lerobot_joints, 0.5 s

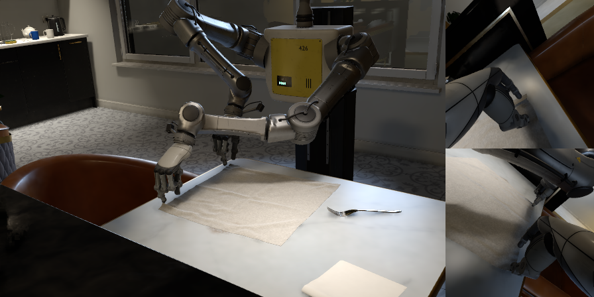R joints 111 33 -116 123 -131 61 -53, 494 -46 38, 0 0 -100, 100 7 0, 22, tips 14 24 134, 17 78 136, 7 47 80, -11 44 71. L joints 63 9 -49 63 21 -78 60, 801 -25 35, 0 0 -100, -100 -7 0, 24, tips 14 -23 134, 16 -78 136, 7 -47 80, -11 -43 71. Torso joints 602. Camera 1631 878 588, -72 -61 -33, -62 78 -6
{"right_j1.pos": 110.6, "right_j2.pos": 32.8, "right_j3.pos": -116.0, "right_j4.pos": 123.1, "right_j5.pos": -130.8, "right_j6.pos": 61.4, "right_j7.pos": -53.4, "right_grip.pos": 21, "right_thumb_x.pos": 14.2, "right_thumb_y.pos": 23.9, "right_thumb_z.pos": 134.0, "right_index_x.pos": 16.5, "right_index_y.pos": 77.5, "right_index_z.pos": 135.8, "right_middle_x.pos": 6.5, "right_middle_y.pos": 46.8, "right_middle_z.pos": 80.1, "right_ring_x.pos": -10.9, "right_ring_y.pos": 43.6, "right_ring_z.pos": 71.4, "left_j1.pos": 63.2, "left_j2.pos": 8.8, "left_j3.pos": -49.4, "left_j4.pos": 63.4, "left_j5.pos": 21.3, "left_j6.pos": -78.1, "left_j7.pos": 60.4, "left_grip.pos": 23, "left_thumb_x.pos": 14.0, "left_thumb_y.pos": -22.8, "left_thumb_z.pos": 133.7, "left_index_x.pos": 16.5, "left_index_y.pos": -78.4, "left_index_z.pos": 135.7, "left_middle_x.pos": 7.1, "left_middle_y.pos": -47.4, "left_middle_z.pos": 80.0, "left_ring_x.pos": -11.0, "left_ring_y.pos": -43.4, "left_ring_z.pos": 71.0, "t1.pos": 602.0}

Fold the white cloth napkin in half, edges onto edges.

{"right_j1.pos": 110.6, "right_j2.pos": 32.8, "right_j3.pos": -116.3, "right_j4.pos": 122.5, "right_j5.pos": -131.0, "right_j6.pos": 61.3, "right_j7.pos": -53.9, "right_grip.pos": 21, "right_thumb_x.pos": 14.3, "right_thumb_y.pos": 23.8, "right_thumb_z.pos": 134.3, "right_index_x.pos": 16.4, "right_index_y.pos": 77.3, "right_index_z.pos": 135.7, "right_middle_x.pos": 6.4, "right_middle_y.pos": 46.9, "right_middle_z.pos": 80.4, "right_ring_x.pos": -10.9, "right_ring_y.pos": 42.8, "right_ring_z.pos": 71.1, "left_j1.pos": 63.8, "left_j2.pos": 8.6, "left_j3.pos": -49.2, "left_j4.pos": 62.4, "left_j5.pos": 21.7, "left_j6.pos": -77.7, "left_j7.pos": 60.0, "left_grip.pos": 23, "left_thumb_x.pos": 13.9, "left_thumb_y.pos": -23.4, "left_thumb_z.pos": 133.9, "left_index_x.pos": 16.5, "left_index_y.pos": -77.7, "left_index_z.pos": 135.6, "left_middle_x.pos": 7.1, "left_middle_y.pos": -47.4, "left_middle_z.pos": 79.8, "left_ring_x.pos": -11.0, "left_ring_y.pos": -43.4, "left_ring_z.pos": 71.1, "t1.pos": 602.0}
